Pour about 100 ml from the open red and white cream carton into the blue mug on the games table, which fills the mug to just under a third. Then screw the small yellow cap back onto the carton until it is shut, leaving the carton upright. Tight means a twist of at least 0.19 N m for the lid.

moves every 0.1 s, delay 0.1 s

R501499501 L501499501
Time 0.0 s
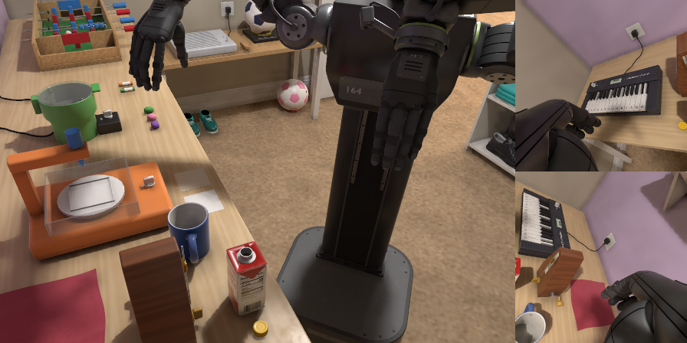C538 R463572412500600500462500408081t513490603i518589604m503589605r489590602l476588586e469528509 L543576366500600500538500592081t513510603i518411604m503410605r489410602l476412586e629526382

R501496501 L501497501
R501490501e500491499 L501490501e500491500
R502480501e500482499 L502481500e500483500
R502471501e500473499 L502471500e500475500
R502466501e500470499 L502467501e500471500
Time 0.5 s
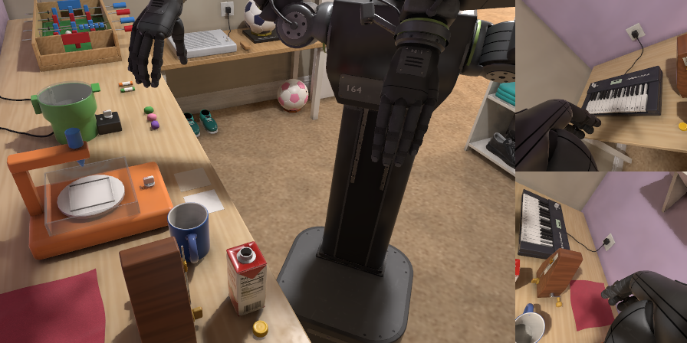C538 R463569412500600500462500408081t513490603i518589604m503589605r489590602l476588586e470524509 L543572366500600500538500592081t513510603i518411604m503410605r489410602l476412586e629522382

R502466500e500469498 L502466501e500470500
R501469500e500470498 L501469501e500470500
R501475500e499471499 L501475500e499472499
R501484501e499479499 Le499480498
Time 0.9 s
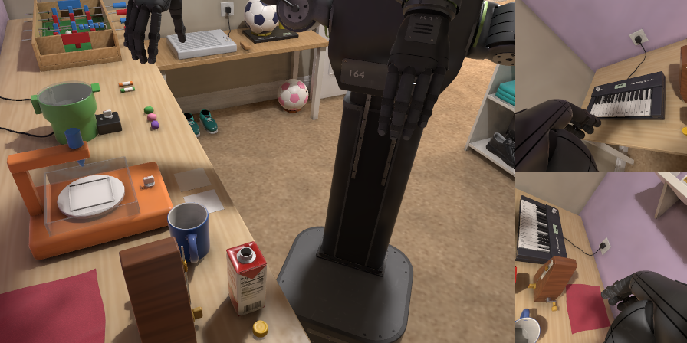C538 R463559412500600500462500408081t513490603i518589604m503589605r489590602l476588586e470515509 L543562366500600500538500592081t513510603i518411604m503410605r489410602l476412586e629513382

hold
hold
hold
hold
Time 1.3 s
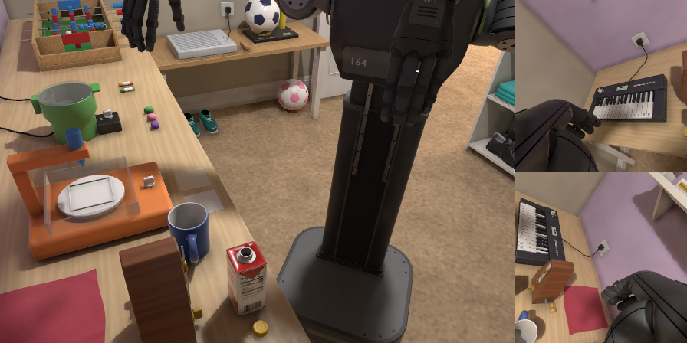C538 R463556412500600500462500408081t513490603i518589604m503589605r489590602l476588586e469512509 L543560366500600500538500592081t513510603i518411604m503410605r489410602l476412586e629510382

hold
Re491511498
Re482523497
Re475533495
R500502499499501500500e475535494 L501499501
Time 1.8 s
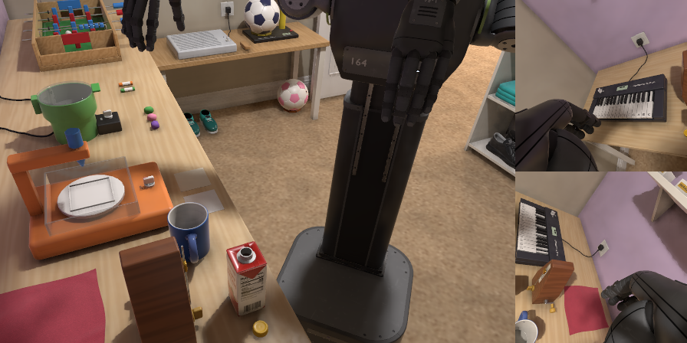C538 R463556412500600500462500408081t513490603i518589604m503589605r489590602l476588586e465517509 L543560366500600500538500592081t513510603i518411604m503410605r489410602l476412586e629510382

R495510495496502498500e478535495
R489520489492504495500e481534497
R483532483487507492500
R481541478484509489500
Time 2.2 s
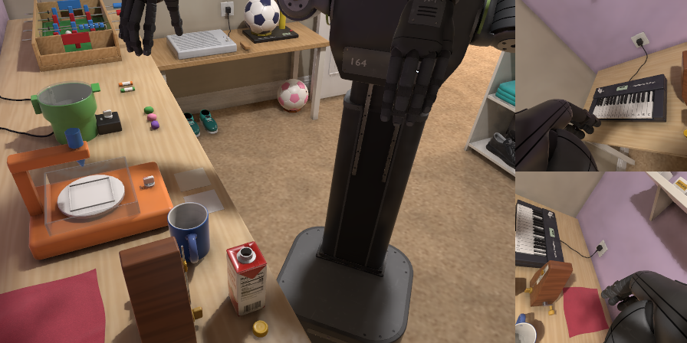C538 R461560409503600495460497409081t513490603i518589604m503590605r489590602l476588586e459528507 L543559366500600500538500592081t513510603i518411604m503410605r489410602l476412586e629510382

R482548475482510488500
R486551474482510487500
R492552473482510486500e487549494
R498551474482510486500e489555494
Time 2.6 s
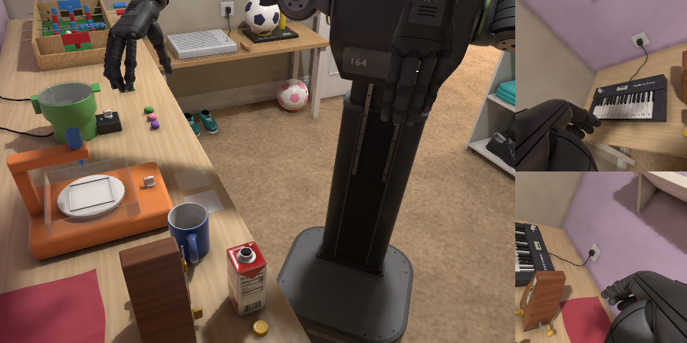C538 R455574401515596477449487415081t513490603i518589604m503590605r489590602l476588586e453544506 L543559366500600500538500592081t513510603i518411604m503410605r489410602l476412586e629510382

R503550475482510485500e493568492
R508549476482510485500e497578490
R512548477483510484500e503582489
R516545477483510484500e509580490
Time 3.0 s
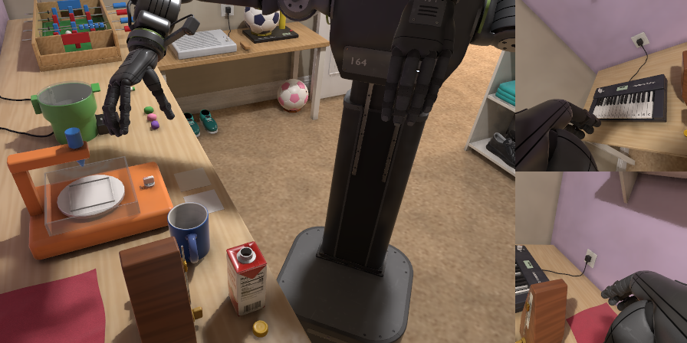C538 R456589392526587457438481424081t513490603i518589604m503590605r489590602l476588586e452565504 L543559366500600500538500592081t513510603i518411604m503410605r489410602l476412586e629510382

R521542478483510484500e516580489
R525539479483509484500e524580489
R529536480484509484500e532581489
R531533482484509483500e540578488
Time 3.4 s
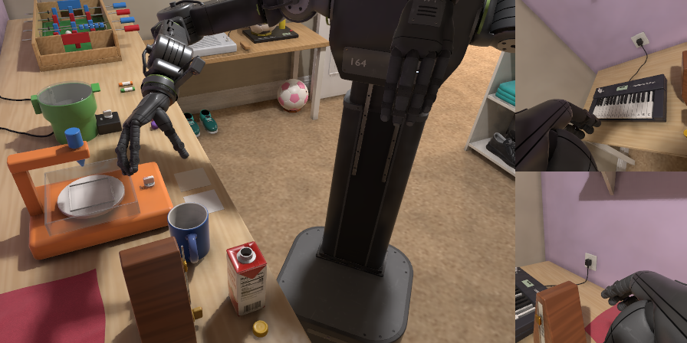C538 R462602385535572440427480434081t513490603i518589604m503590605r489590602l476588586e458590501 L543559366500600500538500592081t513510603i518411604m503410605r489410602l476412586e629510382

R533529483484510483500e547575487
R535526484484510483500
R538522484484510483500
R540518485484509483500
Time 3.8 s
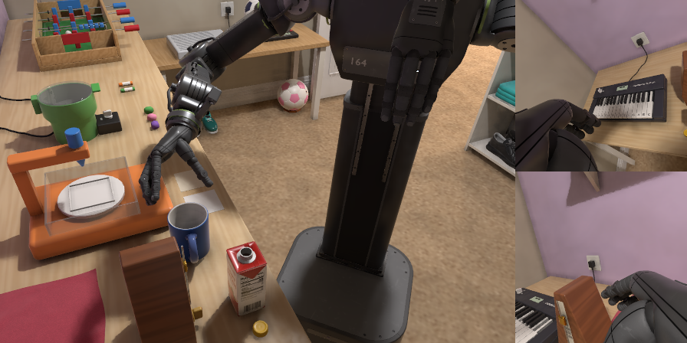C538 R472611379540554426418485445081t513490603i518589604m503590605r489590602l476588586e473612497 L543559366500600500538500592081t513510603i518411604m503410605r489410602l476412586e629510382

R541514486484509483500
R541510488485509483500
R538506490486508484500
R533503492488507486500
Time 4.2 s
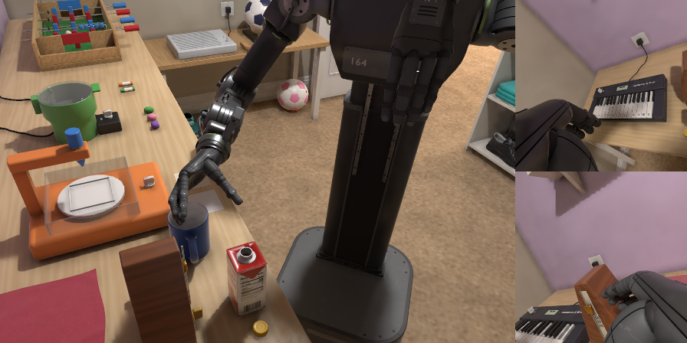C538 R484615374540533414411492455081t513490603i518589604m503590605r489590602l476588586e495628493 L543559366500600500538500592081t513510603i518411604m503410605r489410602l476412586e629510382

R527502493490506489500
R520501495493505492500
R513500497
hold
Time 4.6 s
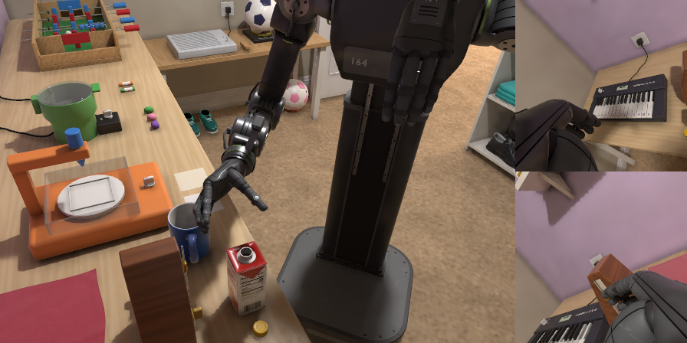C538 R492616371537519409408499462081t513490603i518589604m503590605r489590602l476588586e510633490 L544559366500600500538500592081t513510603i518411604m503410605r489410602l476412586e629510382

R503499501499500499500
hold
hold
hold
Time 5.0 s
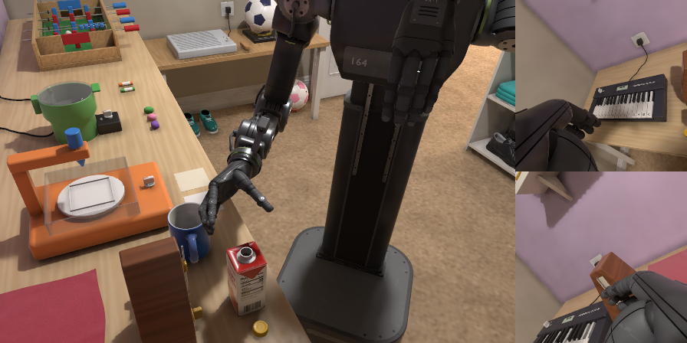C538 R493615371537518409407500462081t513490603i518589604m503590605r489590602l476588586e511633490 L544559366500600500538500592081t513510603i518411604m503410605r489410602l476412586e629510382

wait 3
R501500501
hold
hold
R501508500t500503501i500497501m500497500r500497500l500498501
R502517498t500508502i500496501m500498500
R503532495t500502501i500498501m500498500r500498500l500499501
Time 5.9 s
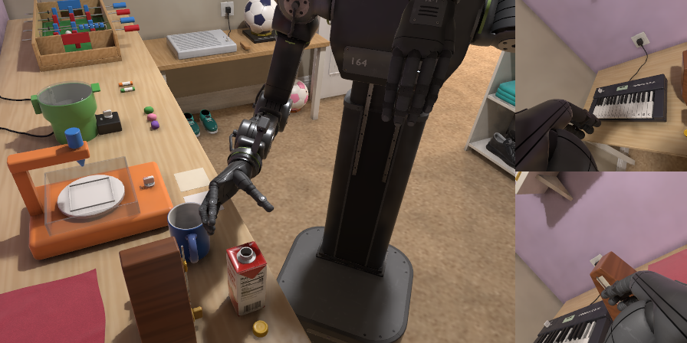C538 R493617371537518409407500462081t513491604i518588605m503588605r490588602l476587586e512633490 L544559366500600500538500592081t513510603i518411604m503410605r489410602l476412586e629510382

R504542493t500508502i500495501m500497500r500499500l500499500
R504550491t500498499i500501500m500499500
R505552490m500499500
R505549489t500496499
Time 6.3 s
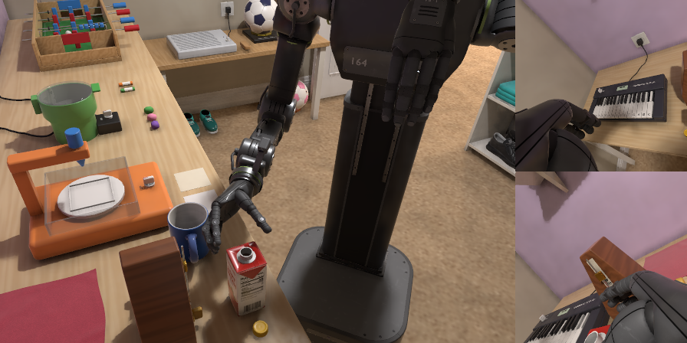C538 R494629368537517409408500462077t513496605i518585606m503586605r490587602l477583588e516634489 L544559366500600500538500592081t513510603i518411604m503410605r489410602l476412586e629510382

R506542489500500499500
R505533490
R505524492
R503514495
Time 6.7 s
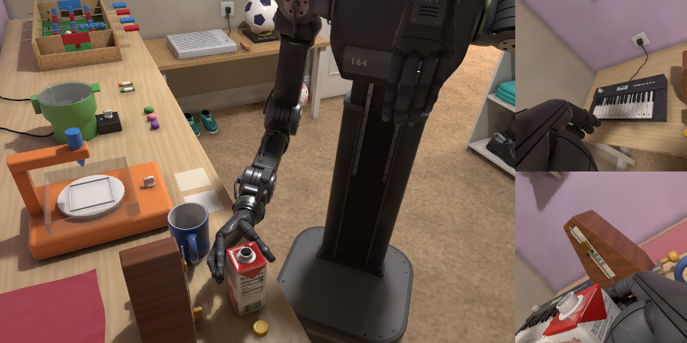C538 R496643365538517409408500462081t513492604i518587605m503586605r490587602l477583588e519634485 L544559366500600500538500592081t513510603i518411604m503410605r489410602l476412586e629510382

hold
R501502499
hold
hold
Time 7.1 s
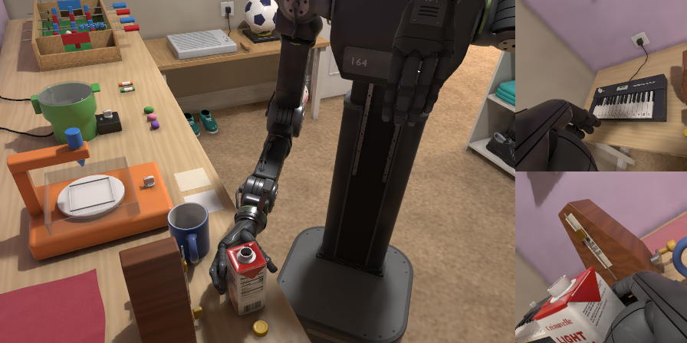C538 R496645364538517409408500462081t513493604i518587605m503586605r490587602l477583588e520634484 L544559366500600500538500592081t513510603i518411604m503410605r489410602l476412586e629510382

hold
Rt500503500i500498500m500497500r500497500l500497502
Rt500506500i500496500m500495500r500495500l500495502
Ri500496500m500495500
Rt500505500i500495500m500495500r500495500
